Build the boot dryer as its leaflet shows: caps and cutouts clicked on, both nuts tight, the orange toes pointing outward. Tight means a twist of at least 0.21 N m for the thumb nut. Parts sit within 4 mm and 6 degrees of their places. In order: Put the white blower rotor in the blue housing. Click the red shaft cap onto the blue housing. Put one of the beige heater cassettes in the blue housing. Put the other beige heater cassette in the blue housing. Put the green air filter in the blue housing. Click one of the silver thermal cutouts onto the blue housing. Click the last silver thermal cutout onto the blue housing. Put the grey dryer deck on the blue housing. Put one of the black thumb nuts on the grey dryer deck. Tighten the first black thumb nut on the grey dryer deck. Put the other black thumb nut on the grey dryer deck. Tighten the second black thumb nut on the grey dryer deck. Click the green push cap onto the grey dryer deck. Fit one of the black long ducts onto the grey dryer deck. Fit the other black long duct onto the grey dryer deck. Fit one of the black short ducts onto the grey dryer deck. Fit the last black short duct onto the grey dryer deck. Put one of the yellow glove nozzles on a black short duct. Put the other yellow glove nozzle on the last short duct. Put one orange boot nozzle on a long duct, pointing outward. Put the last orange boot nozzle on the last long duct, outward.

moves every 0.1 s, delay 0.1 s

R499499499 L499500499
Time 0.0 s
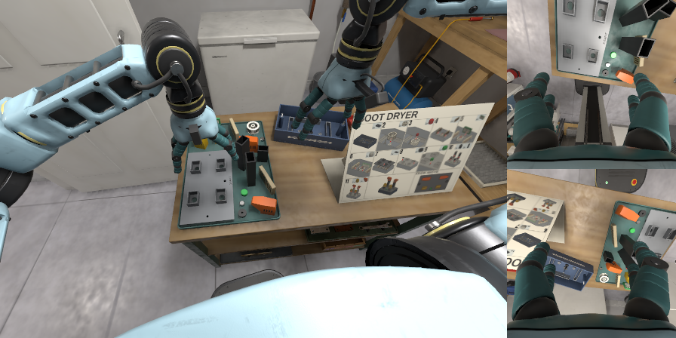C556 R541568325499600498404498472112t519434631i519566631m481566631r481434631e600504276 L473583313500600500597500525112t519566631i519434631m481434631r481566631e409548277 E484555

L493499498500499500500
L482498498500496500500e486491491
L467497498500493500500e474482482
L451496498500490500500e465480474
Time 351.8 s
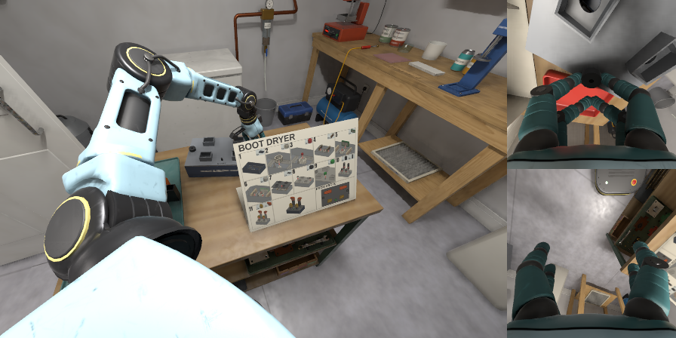C549 R604570244497600500425498567112t519434631i519566631m481566631r481434631e594506169 L504624395521597515444500583020t519518630i519481631m481495627r481506627e447536335 E542548

L500501497501526500500i500532483e504502502
L500500497500526500500e506502502
L500500497500526500500e507501502
L500500497500527500500e508502502
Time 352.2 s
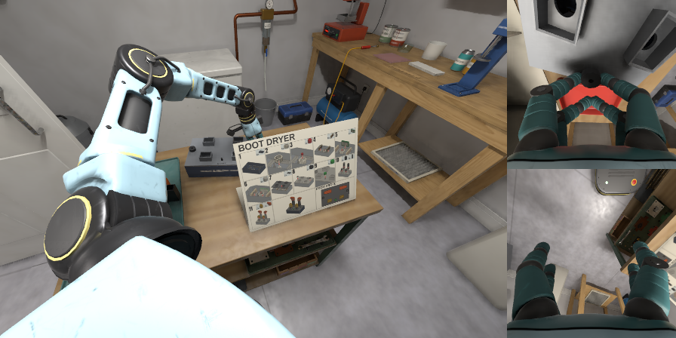C549 R604570244497600500425498567112t519434631i519566631m481566631r481434631e594506169 L504624394525596509469499595020t519518630i519481631m481495627r481506627e447537336 E542548

L499500497501527500500e507504502
L499501497501527500500e508504502
L498501497501526500500e508504502
L498501497500526500500e509505502
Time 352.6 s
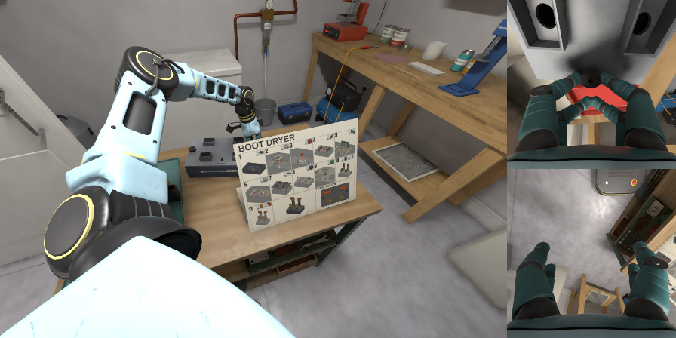C549 R604570244497600500425498567112t519434631i519566631m481566631r481434631e594506169 L505624392526596502497499600020t519517630i519481631m481495627r481506627e449538336 E542548

L498501497500526500500e510505502
L498501497500526500500e513504502
L497501497500526500500e517500502
L497501497500526500500e520498501
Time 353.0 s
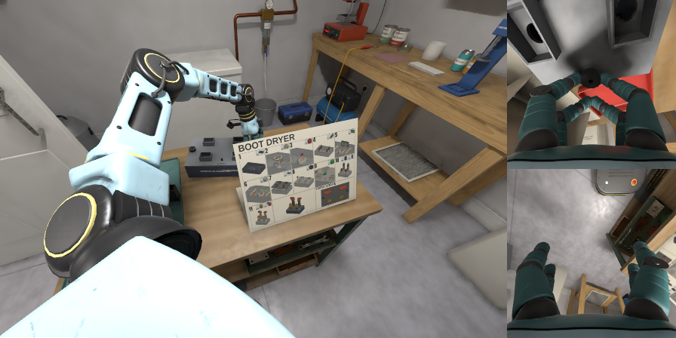C549 R604570244497600500425498567112t519434631i519566631m481566631r481434631e594506169 L505624391526597494524499597020t519517630i519481631m481495627r481506627e452539337 E542548

L497501497500526500500e523497501
L497501497501525500500e524497500
L497501498501519500500e519498500
Le513499500
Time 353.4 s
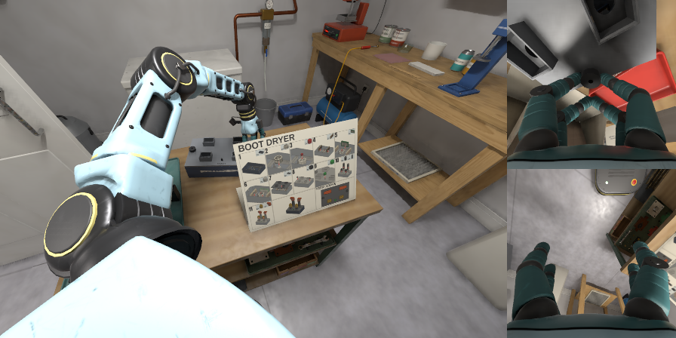C549 R604570244497600500425498567112t519434631i519566631m481566631r481434631e594506169 L504624390523596487550499587020t519517630i519481631m481495627r481506627e458538337 E542548

hold
hold
hold
hold
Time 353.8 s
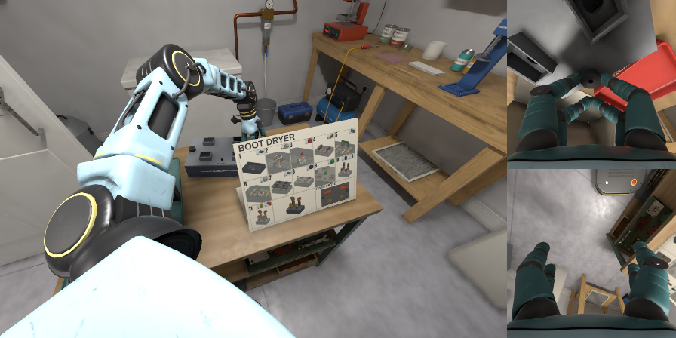C549 R604570244497600500425498567112t519434631i519566631m481566631r481434631e594506169 L504624389522597486558499582020t519517630i519481631m481495627r481506627e461536337 E542548

L498500500t500485494i501526488m500513493r500487493
L498499500t500495498i500509497m500505498r500495498
Lt500501500i500499500m500499500r500501500
Lt500503500i500497500m500497500r500503500
Lt500505500i500495500m500495500r500505500
Lt500509500i500492499m500486502r500514502
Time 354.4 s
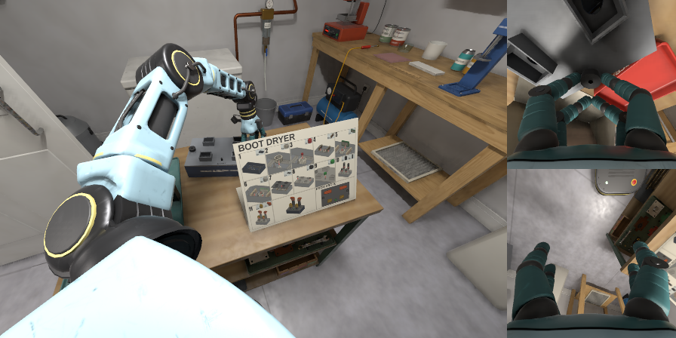C549 R604570244497600500425498567112t519434631i519566631m481566631r481434631e594506168 L504624389522597486558499582026t519520630i519478631m481493627r481508627e461536336 E542548

Lt500507500m500484503r500515503
Lt500503500i500498500m500486503r500514503
Lm500491502r500509502
Lm500495501
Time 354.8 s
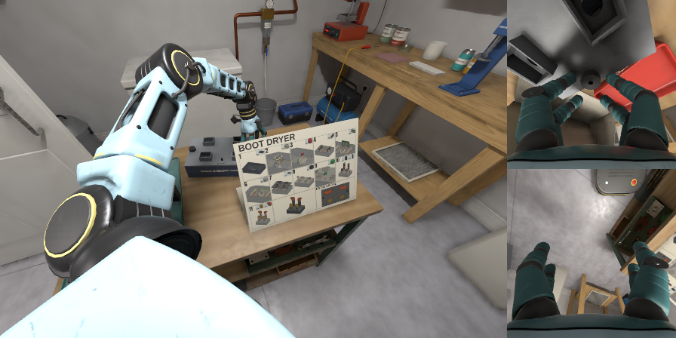C549 R604570244497600500425498567112t519434631i519566631m481566631r481434631e594506168 L504624389522597486558499582039t519527631i519472631m481479630r481521630e461536336 E542548

Lm500497501
hold
L500499499500499500500
L500499500500492500500r500501500
L501498501500485500500
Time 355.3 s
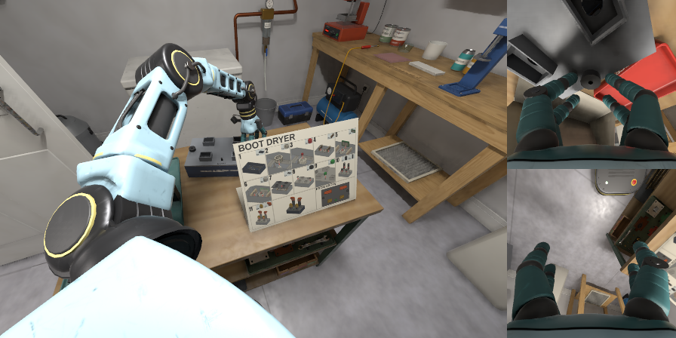C549 R604570244497600500425498567112t519434631i519566631m481566631r481434631e594506168 L504624389522597486557499582037t519526631i519473631m481474631r481526631e461536336 E542548

L501497501500478500500
L500495501500475500500
L500494501500474500500
L500493501500474500500
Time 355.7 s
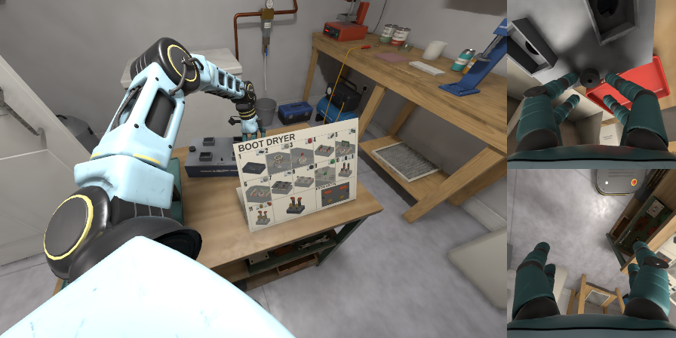C549 R604570244497600500425498567112t519434631i519566631m481566631r481434631e594506168 L504623390524597491538499593037t519526631i519473631m481474631r481526631e460534336 E542548

L501493502500474500500e494491497
L501493502500474500500e494492498
L500494503500474500500e492494498
L500494502500474500500e495493497
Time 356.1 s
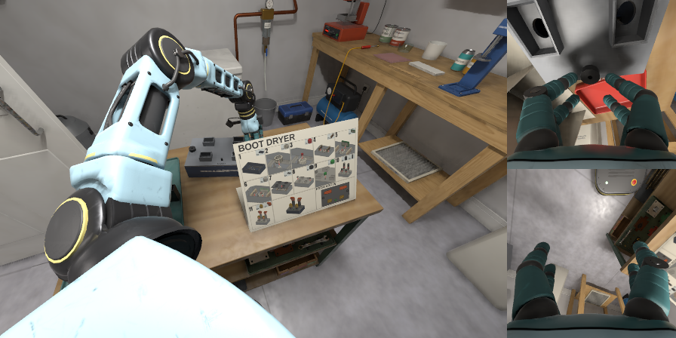C549 R604570244497600500425498567112t519434631i519566631m481566631r481434631e594506168 L504622392526597498510499599037t519526631i519473631m481474631r481526631e458531335 E542548

L499495501500474500500e497493497
L499496501500474500500e497493497
L499497501500474500500e498494498
L499498502500474500500e498496499
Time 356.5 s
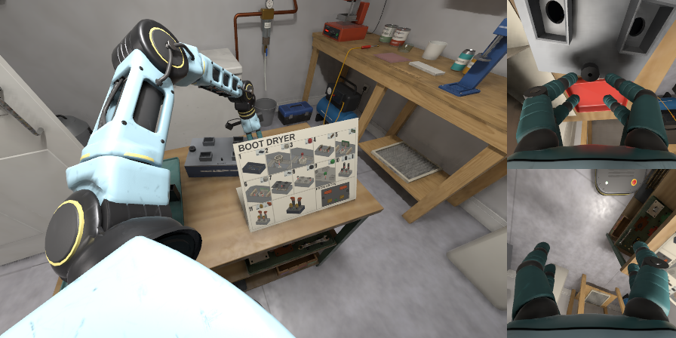C549 R604570244497600500425498567112t519434631i519566631m481566631r481434631e594506168 L504620393525597506482499598037t519526631i519473631m481474631r481526631e456528334 E542548

L499499502500474500500e497497499
L499500502500474500500e499497499
L499499502500474499500e500497499
L498499502500474499500e501498499
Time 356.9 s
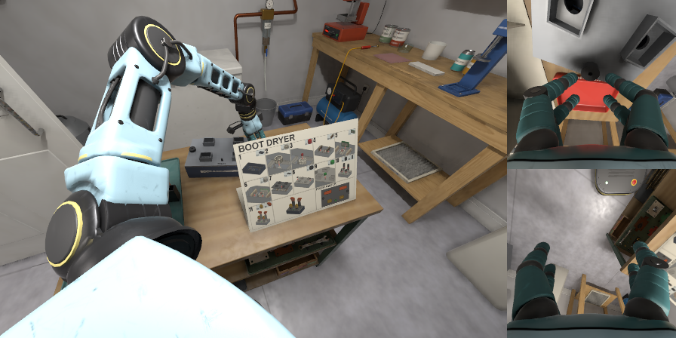C549 R604570244497600500425498567112t519434631i519566631m481566631r481434631e594506168 L504621394523597512455499589037t519526631i519473631m481474631r481526631e455527333 E542548

L498499501500474500500e500499499
L497499501500474500500e500499499
L497499501500474500500e500500500
L497499501501474500500e501500500
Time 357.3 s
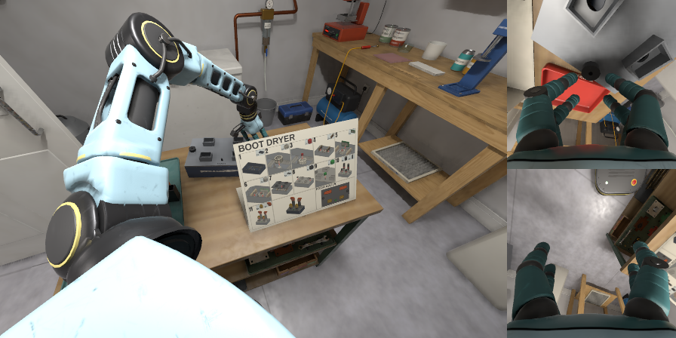C549 R604570244497600500425498567112t519434631i519566631m481566631r481434631e594506168 L503620395519597518432499573037t519526631i519473631m481474631r481526631e455526333 E542548

L497499501501474500500e501501500
L497499500500474500500e501502501
L497499501500474500500e501503501
L497499500500474500500e503502501
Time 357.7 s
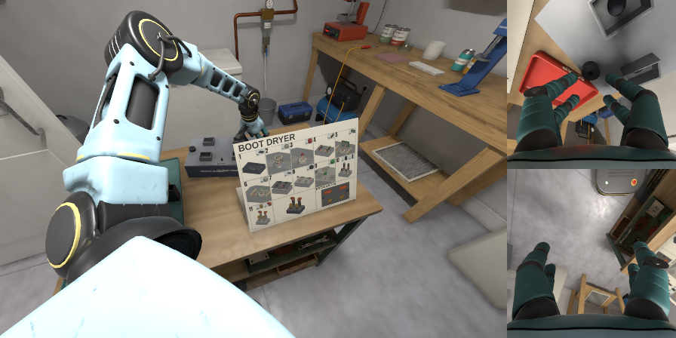C549 R604570244497600500425498567112t519434631i519566631m481566631r481434631e594506168 L502620396513596523414499551037t519526631i519473631m481474631r481526631e455525333 E542548

L497499501500474500500e504503501
L497499500500474500500e505502501
L496499499500474500500e504503502
L496499499500475500500e505502501
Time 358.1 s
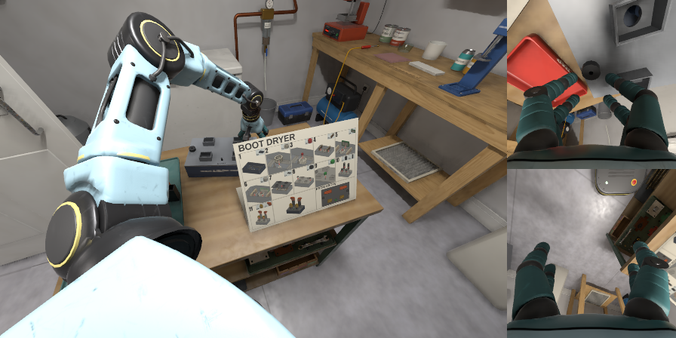C549 R604570244497600500425498567112t519434631i519566631m481566631r481434631e594506168 L501620396506597525403499525037t519526631i519473631m481474631r481526631e456526333 E542548

L497499499500481500500e505501501
L498499499e504501501
hold
hold
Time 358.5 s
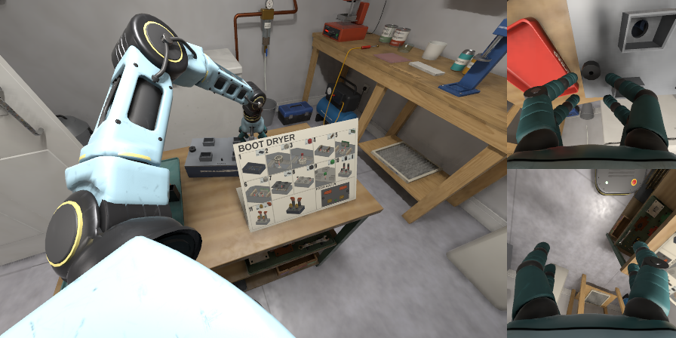C549 R604570244497600500425498567112t519434631i519566631m481566631r481434631e594506168 L500620396501597526400499506037t519526631i519473631m481474631r481526631e457526333 E542548

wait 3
R500502499e500503501 Le501502500
R499506499e500506501 Le500504499
R499510499e500510501 L500498499e498506498
R499513499e500514501 Le497509497
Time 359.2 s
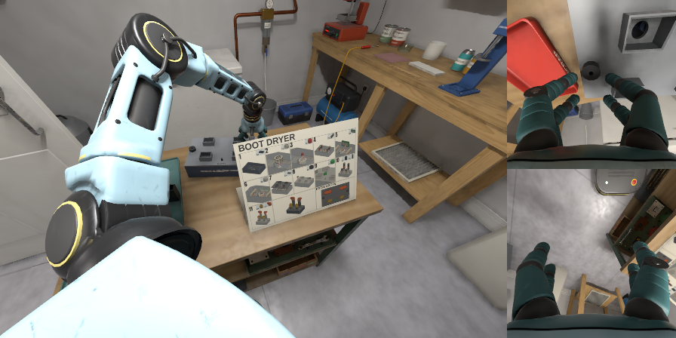C549 R604570244497600500425498567112t519434631i519566631m481566631r481434631e594506168 L500620396501597526400499506037t519526631i519473631m481474631r481526631e457526333 E542548

R500517499e500518501 Le496511497
R500520499e500521501 Le496513496
R500523499e501523501 Le495515496
R499525498e501525501 Le495516495
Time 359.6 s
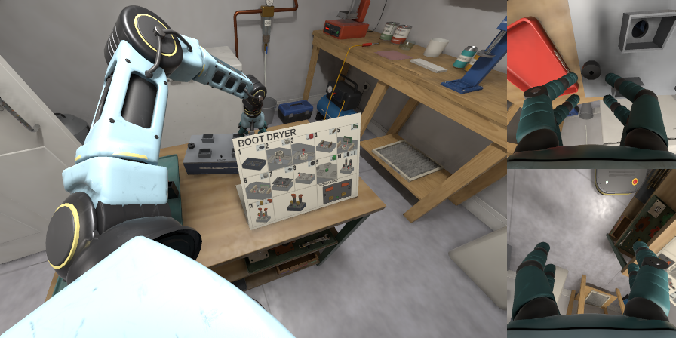C549 R604570244497600500425498567112t519434631i519566631m481566631r481434631e594507168 L500615396501597526400499506037t519526631i519473631m481474631r481526631e455524332 E542548

R499527498e501527501 Le495517495
R499528499e500528501 Le496518495
R500529499e500529501 Le496519494
R500529499e500529502 Le496520494
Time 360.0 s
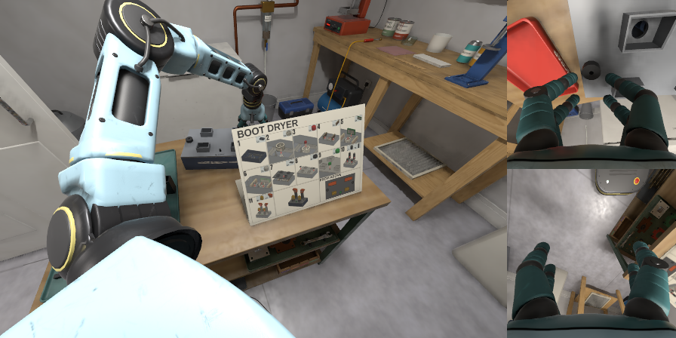C549 R604570244497600500425498567112t519434631i519566631m481566631r481434631e594506168 L500606396501597526400499506037t519526631i519473631m481474631r481526631e453520330 E542548

R500529499e500529501 Le496521494
R500527499e500529501 Le496521495
R499525499e500527501 L499500499e497520495
R499523499e500524501 Le498518496
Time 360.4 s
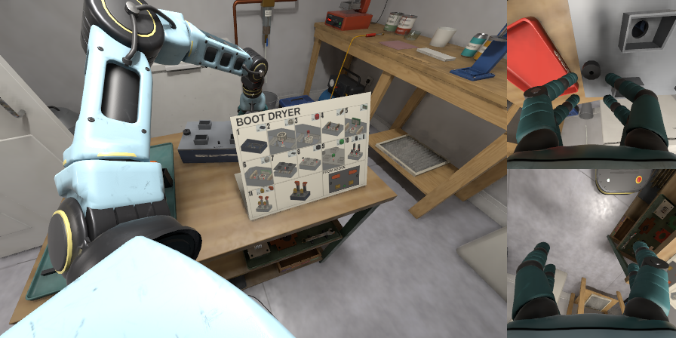C549 R604570244497600500425498567112t519434631i519566631m481566631r481434631e594506168 L500597396501597526400499506037t519526631i519473631m481474631r481526631e452517328 E542548

R499520499e500521501 Le500516497
R500517499e501517501 L500500499e500513497
R500513499e501514501 Le501511498
R500510499e501510501
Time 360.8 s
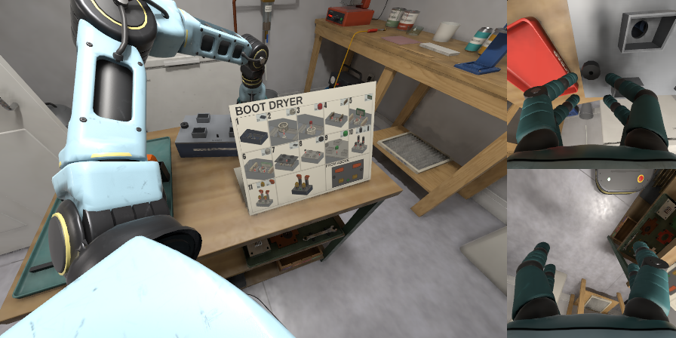C549 R604570244497600500425498567112t519434631i519566631m481566631r481434631e594506168 L500590396501597526400499506037t519526631i519473631m481474631r481526631e451515327 E542548

hold
hold
hold
hold
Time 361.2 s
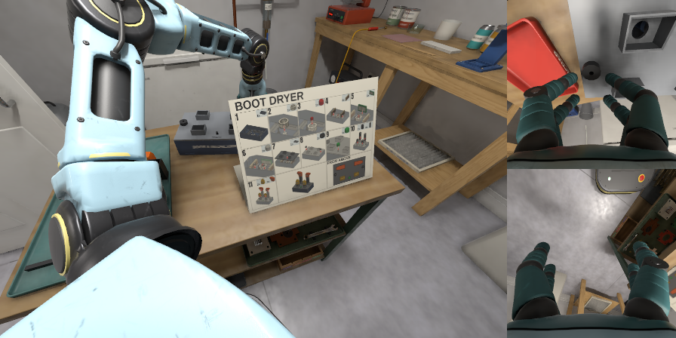C549 R604570244497600500425498567112t519434631i519566631m481566631r481434631e594506168 L500588396501597526400499506037t519526631i519473631m481474631r481526631e451514326 E542548

L499503499
L499505499e498506503
L498507499e496508504
L499507499t500501500e495509505
L499507499t500496499i500508498m500508498r500493498
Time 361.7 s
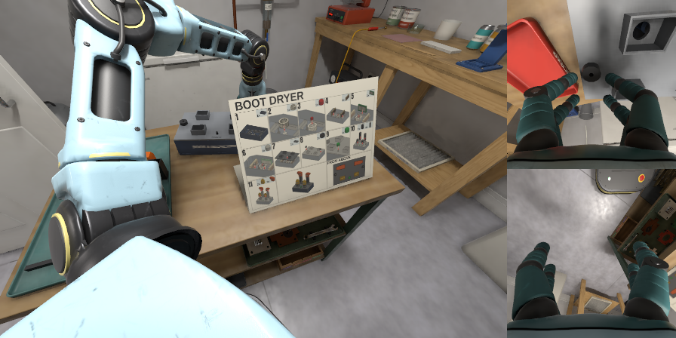C549 R604570244497600500425498567112t519434631i519566631m481566631r481434631e594506169 L500589396501597526400499505037t519526631i519473631m481474631r481526631e450515327 E542548

L499507499t500498500i500502500m500502500r500498500
Lt500494499i500510498m500510498r500491498
Lt500501501i500499501m500499501r500502501
L500500499t500501501i500498501m500497501r500502501
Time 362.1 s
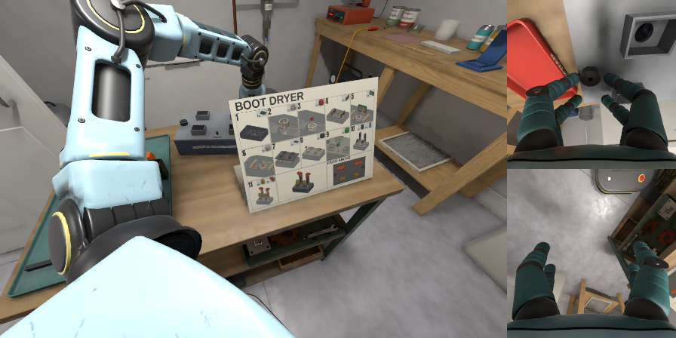C549 R604570244497600500425498567112t519434631i519566631m481566631r481434631e594506168 L500591396501597526400499506030t519524630i519477630m481478630r481523630e449517328 E542548

Lt500497501i500498501m500503501r500498502
Lm500504500r500497501
Lt500495500m500505500r500496500
Lt500495500m500505500r500495500
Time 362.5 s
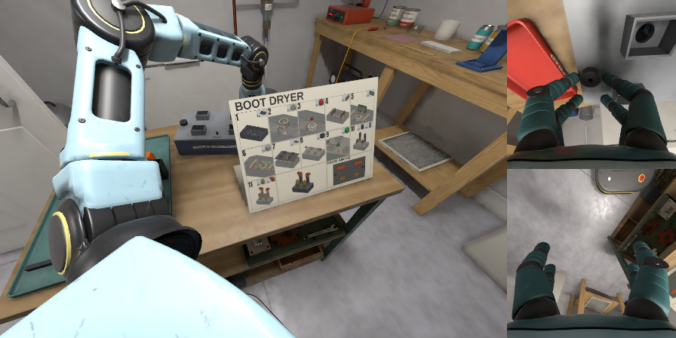C549 R604570244497600500425498567112t519434631i519566631m481566631r481434631e594506168 L500592396501597526400499506029t519521631i519476631m481480631r481521631e449517328 E542548

Lt500495500m500505500r500495500
Lt500501500m500505500r500495500
Lt500501500m500505500r500495500
Lm500504500r500495500
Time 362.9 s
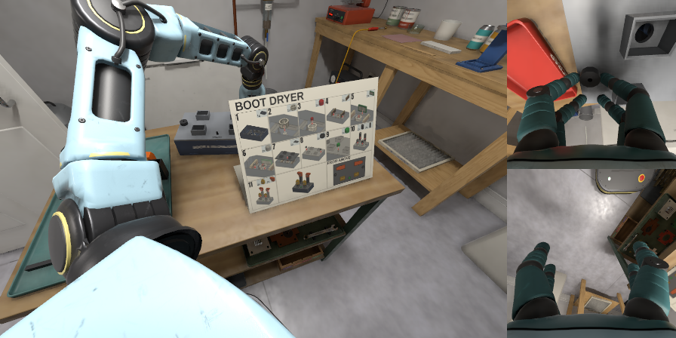C549 R604570244497600500425498567112t519434631i519566631m481566631r481434631e594506169 L500592396501597526400499506026t519518631i519476631m481486631r481516631e449517328 E542548

Lt500497499i500504499m500502499r500497499
Lt500490497i500514496m500511495r500489495
Lt500483493i500525490m500521489r500479489
Lt500478490i500531485m500527484r500473484
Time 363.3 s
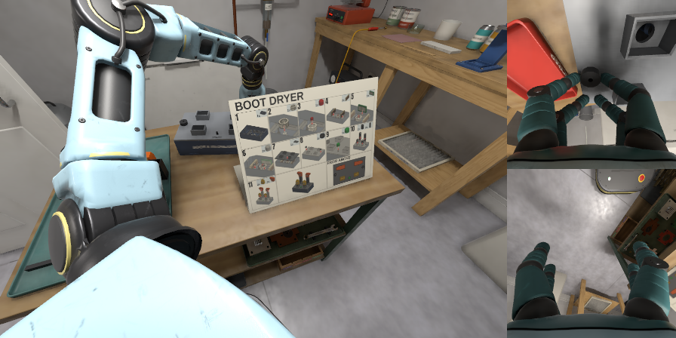C549 R604570244497600500425498567112t519434631i519566631m481566631r481434631e594506169 L500592396501597526400499506023t519518631i519478631m481490630r481511630e449517328 E542548

Lm500521486r500478486
Li500531485m500522486r500478486
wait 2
L501498499500508500500
L502498499500516500500
L503498499500523500500
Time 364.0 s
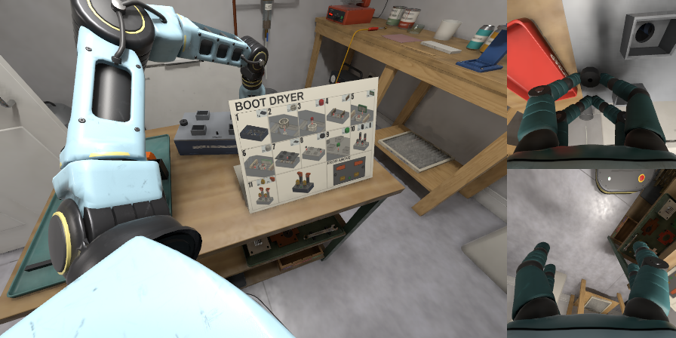C549 R604570244497600500425498567112t519434631i519566631m481566631r481434631e594506168 L500592396501597526400499507021t519517630i519480630m481496628r481506628e449517328 E542548

L503499498501526500500
L503499498501527500500
L503499497500527500500
L503499497500527500500
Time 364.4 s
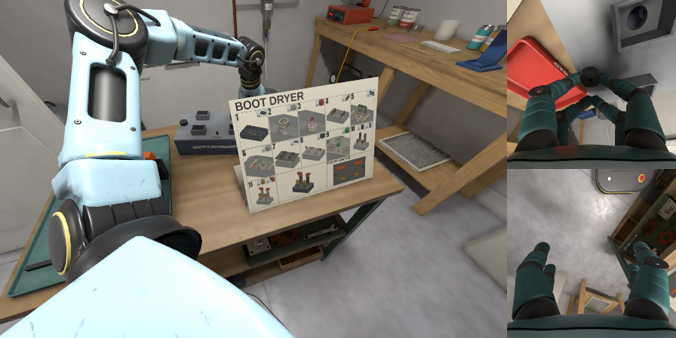C549 R604570244497600500425498567112t519434631i519566631m481566631r481434631e594506168 L501592396508596525405499532021t519517630i519480630m481496628r481506628e446519328 E542548

L503499497500527500500
L503499497500527500500
L503499497500527500500
L502499497500527500500
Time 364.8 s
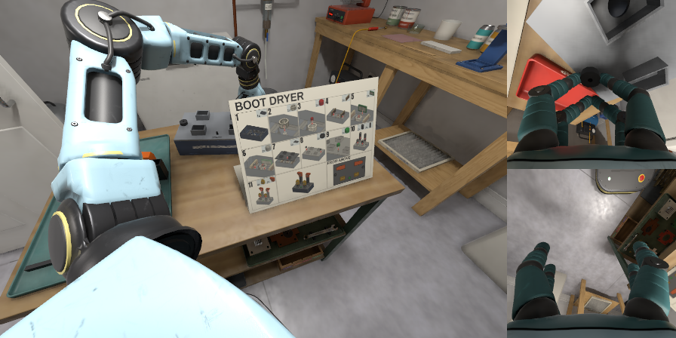C549 R604570244497600500425498567112t519434631i519566631m481566631r481434631e594506168 L503592396514597522419499558021t519517630i519480630m481496628r481506628e443522329 E542548

L502499497500527500500
L502499496500527500500
L502499496500527500500
L501499496500527500500
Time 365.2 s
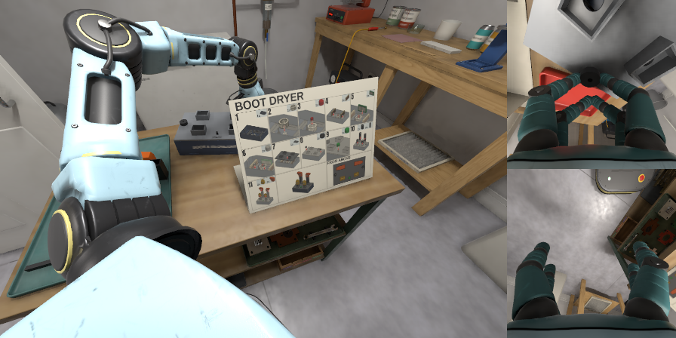C549 R604570244497600500425498567112t519434631i519566631m481566631r481434631e594506168 L504592395520597516439499579020t519516630i519480630m481496628r481506628e442525330 E542548

L501499496500527500500
L500499495500527500500
L500499495501527500500e500510504
L499499495500527499500
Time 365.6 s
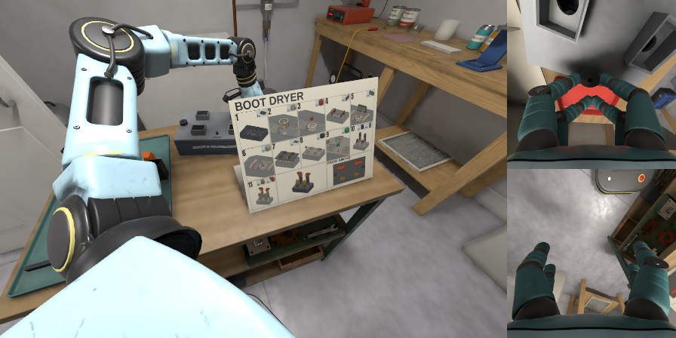C549 R604570244497600500425498567112t519434631i519566631m481566631r481434631e594506168 L504592394524597510465499594020t519516630i519480630m481496628r481506628e441527331 E542548

L499499495500527499500
L499499495500527500500
L499499496500527500500
L499499496500526500500
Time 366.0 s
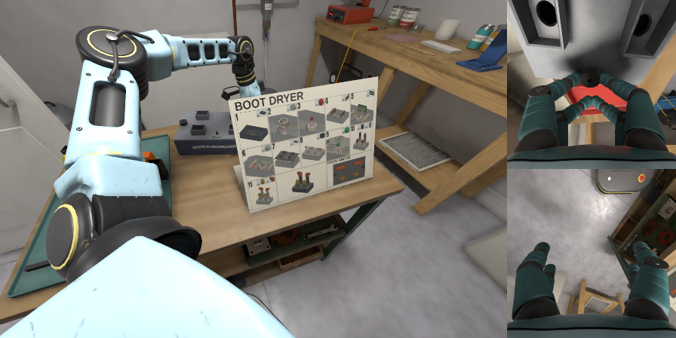C549 R604570244497600500425498567112t519434631i519566631m481566631r481434631e594506168 L505592392526596502494499600020t518516630i519480630m481496628r481506628e442530332 E542548

L498498496500527500500
L498498496501527500500
L498498496501527500500
L497498496501527500500
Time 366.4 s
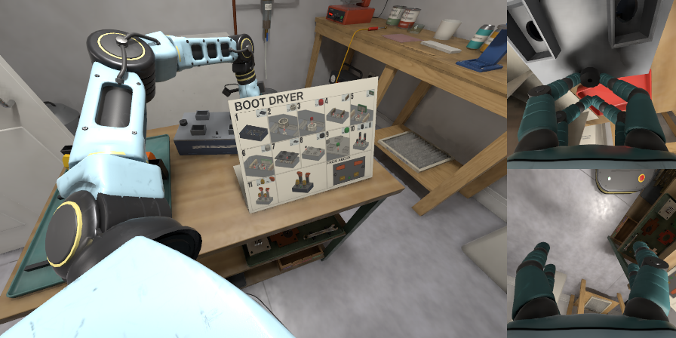C549 R604570244497600500425498567112t519434631i519566631m481566631r481434631e594506168 L505592391526596495522499597021t518516630i519480631m481496628r481506628e444531333 E542548

L497498496500527500500
L496498496500527500500
L496498497500527500500
L496498497501527500500
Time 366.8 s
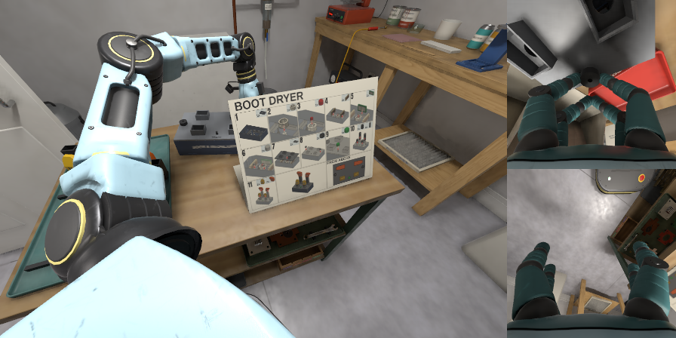C549 R604570244497600500425498567112t519434631i519566631m481566631r481434631e594506168 L504592390524596487550499587021t518516630i519480631m481496628r481506628e447532334 E542548

L496498497501526501500
L496498497501526501500
L496499498500527501500
L496499498500527500500
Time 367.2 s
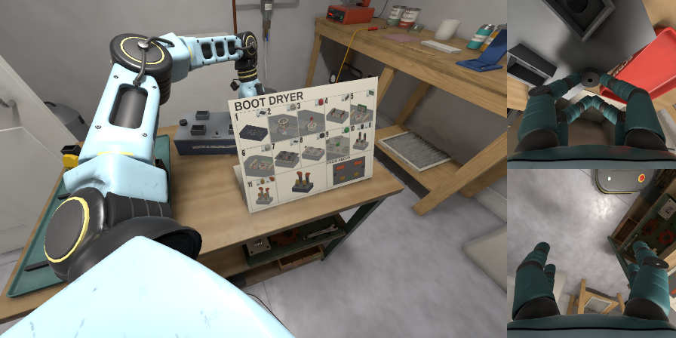C549 R604570244497600500425498567112t519434631i519566631m481566631r481434631e594506168 L504592388519596481572499569021t518516630i519480631m481496628r481506628e451533335 E542548

L496498498501527500500
L496498498501527500500
L496498499501527500500
L495498499501527501500
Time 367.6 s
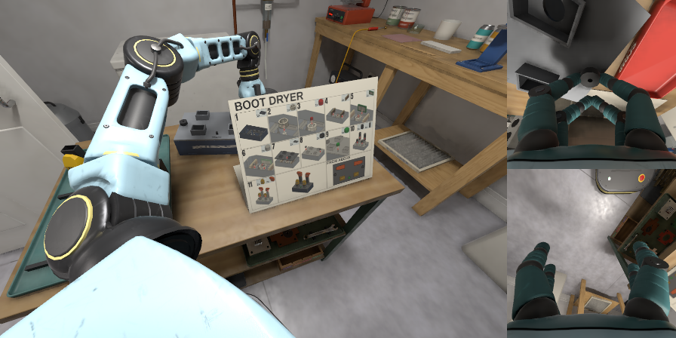C549 R604570244497600500425498567112t519434631i519566631m481566631r481434631e594506168 L503592388513596477589499545021t518516630i519480631m481496628r481506628e455534336 E542548

L495498500501527501500
L495498500501527501500
L495498500501527500500
L495498500500526500500
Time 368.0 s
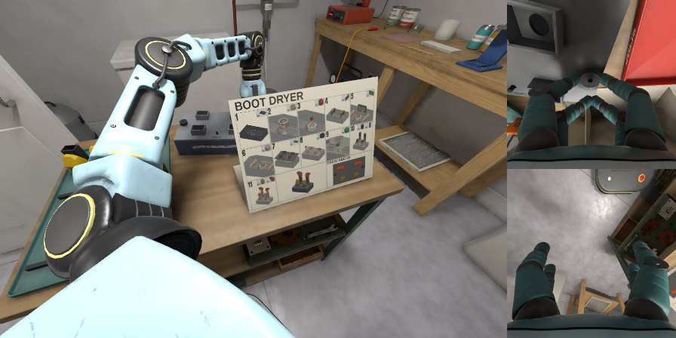C549 R604570244497600500425498567112t519434631i519566631m481566631r481434631e594506169 L501592387505596474599499517021t518517630i519480631m481496628r481506628e459534336 E542548

L495498500500526500500
L495499501501527500500
L495499501501527500500
L495499502501527500500
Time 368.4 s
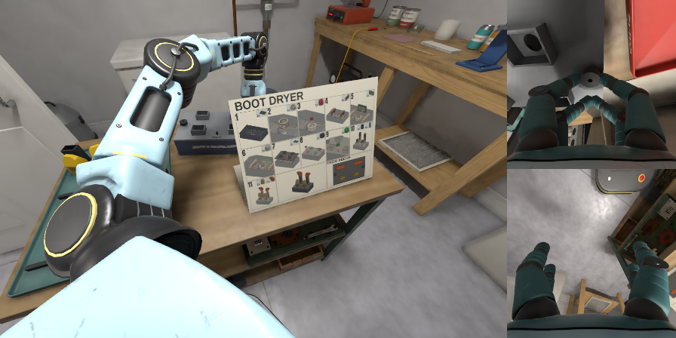C549 R604570244497600500425498567112t519434631i519566631m481566631r481434631e594506169 L500592387498596473599499488020t518517630i519480630m481496628r481506628e462535336 E542548

L495499502501527501500
L496499502501527501500
L496499502501527500500
L496499503501526500500
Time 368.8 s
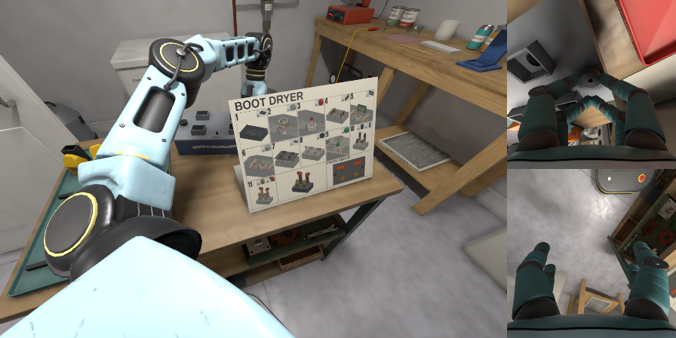C549 R604570244497600500425498567112t519434631i519566631m481566631r481434631e594506169 L499592387490596475591499460020t518517630i519480630m481496628r481506628e464535336 E542548

L496499503501526500500
L496499503501527500500
L496499503501527500500
L496499503501527500500
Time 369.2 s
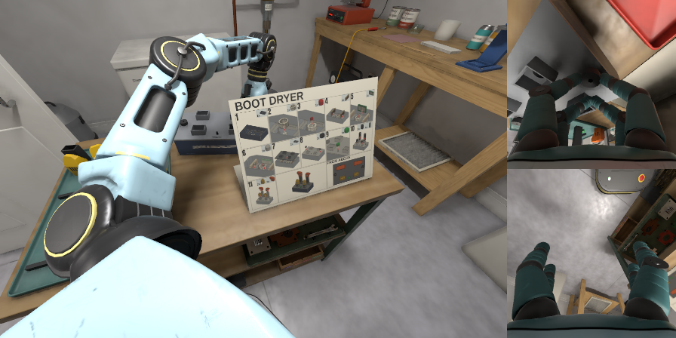C549 R604570244497600500425498567112t519434631i519566631m481566631r481434631e594506169 L497592388484596479576499435020t518517630i519480630m481496628r481506628e464534336 E542548

L497499503501527500500
L497499504501527500500
L498499504500527500500
L498499504500526500500
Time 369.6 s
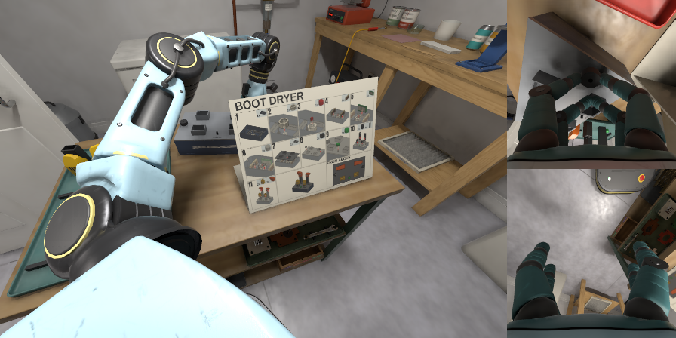C549 R604570244497600500425498567112t519434631i519566631m481566631r481434631e594506169 L496592389478596485554499416020t518517630i519480630m481496628r481506628e464532336 E542548

L498499504501526500500
L498498504501527500500
L499498504501527500500
L499498504501527500500
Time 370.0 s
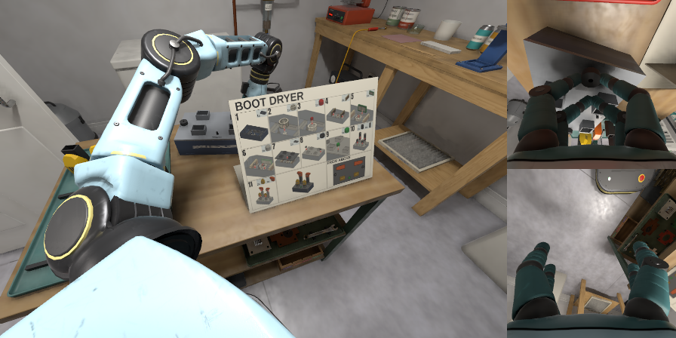C549 R604570244497600500425498567112t519434631i519566631m481566631r481434631e594506169 L496592390475596490531498405020t518517630i519480630m481496628r481506628e462531335 E542548

L500498504501526500500
L500498504501527500500
L500498504500527499500
L500498504500527499500e490500500
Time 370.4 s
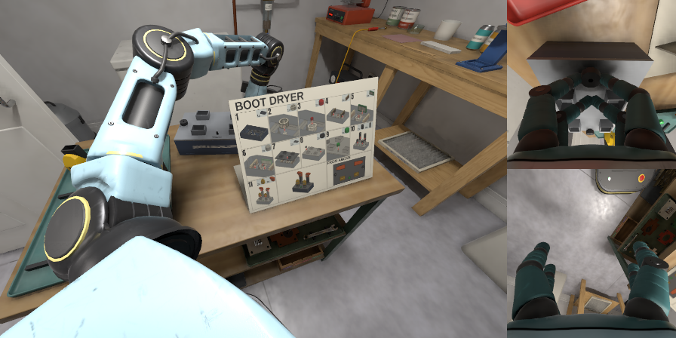C549 R604570244497600500425498567112t519434631i519566631m481566631r481434631e594506169 L496592391473596498502499400020t519517630i519480630m481496628r481506628e460530335 E542548

L500498504500527499500e490501500
L501498504501526500500e490501500
L501498504501526500500
L502498504501526500500
